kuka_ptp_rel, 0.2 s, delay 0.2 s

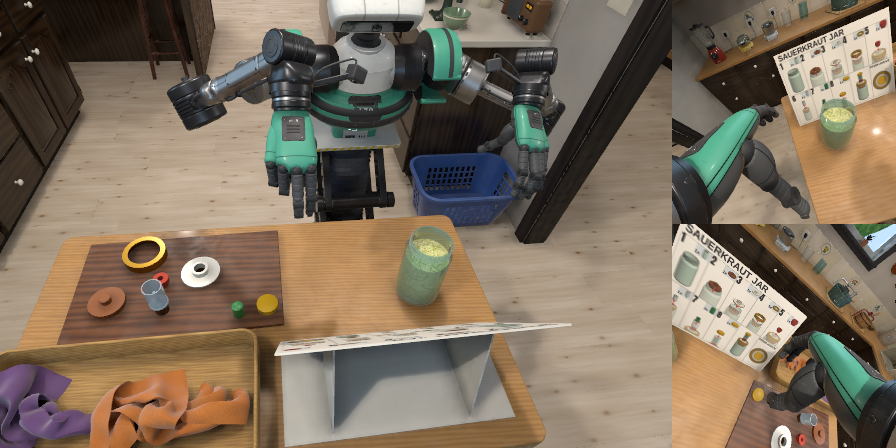R joints 105 43 -60 90 -114 99 -139, 578 -210 309, 1 0 -100, 100 -6 1, 58, tips 15 9 124, 24 81 126, 6 84 125, -10 40 66, -21 39 60. L joints 71 55 -28 119 70 -96 56, 490 194 256, 5 -31 -95, -100 -6 -3, 96, tips 15 29 114, 21 -120 115, 4 -121 116, -13 -120 113, -28 -117 93. Torso joints 234. Base. Camera 1068 -250 760, -67 14 -73, 15 99 5

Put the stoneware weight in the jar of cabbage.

R: PTP_REL {A1 -1.68, A2 5.46, A3 0.86, A4 0.59, A5 0.33, A6 -2.02, A7 -2.59}
R: GRIP(31.3)
R: SET_thumb({thumb_x 0.0, thumb_y 5.0, thumb_z 0.1})
R: SET_index({index_x 0.0, index_y 0.1, index_z 0.0})
R: SET_middle({middle_x 0.0, middle_y -0.3, middle_z 0.0})
L: PTP_REL {A1 -7.56, A2 0.42, A3 2.97, A4 0.53, A5 -0.78, A6 8.85, A7 2.67}
L: SET_thumb({thumb_x 0.1, thumb_y 0.2, thumb_z -0.2})
L: SET_index({index_x 0.0, index_y 0.6, index_z -0.3})
L: SET_middle({middle_x 0.0, middle_y 0.6, middle_z -0.3})
